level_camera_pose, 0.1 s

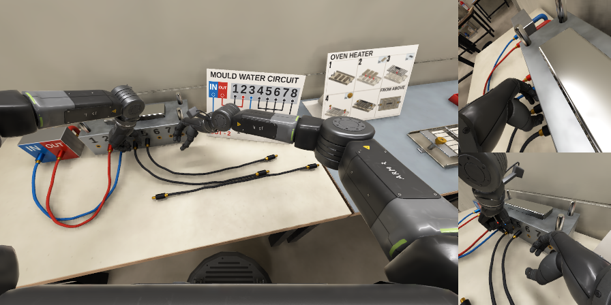R -178 501 431, -55 77 -33, -52 -1 86, 34, tips 14 23 125, 24 71 125, 6 72 125, -10 40 66, -21 39 60. L -367 533 445, 15 98 14, 94 -18 29, 27, tips 15 -26 125, 24 -68 125, 7 -69 125, -10 -42 61, -22 -40 54. Base. Head 0 52. Camera 591, 0 79 61, 100 0 0
R455625358445577467448499586034t500500500i500500500m500500500r500500500l500500500 L408633361515598514594482529027t500500500i500500500m500500500r500500500l500500500 B500500500 E500500

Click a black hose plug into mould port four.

Rm500500501 L409634358515598513588480543029m500494502r500502504l501500505
